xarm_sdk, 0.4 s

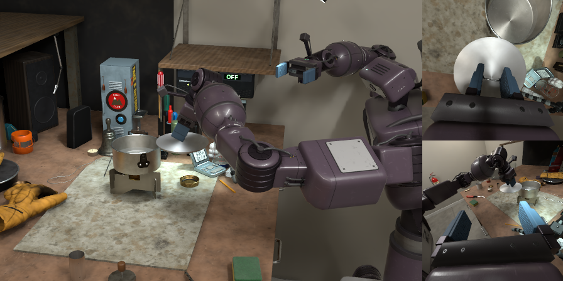R 449 -215 355, 54 84 -7, 84 -54 -1, 94. L 757 61 232, 43 0 -90, -1 -100 0, 34. Camera 456 1492 805, 13 -92 -38, -99 -16 3
right.set_servo_cartesian([449.2, -215.4, 354.7, -169.5, -85.9, 46.8])
right.set_gripper_position(850)
left.set_servo_cartesian([756.6, 61.4, 232.0, 179.9, -25.4, -0.5])
left.set_gripper_position(303)

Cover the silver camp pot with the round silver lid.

right.set_servo_cartesian([449.1, -215.5, 354.7, -169.5, -85.9, 46.8])
left.set_servo_cartesian([848.8, 34.0, 240.9, 179.8, -26.1, -2.5])
left.set_gripper_position(2)
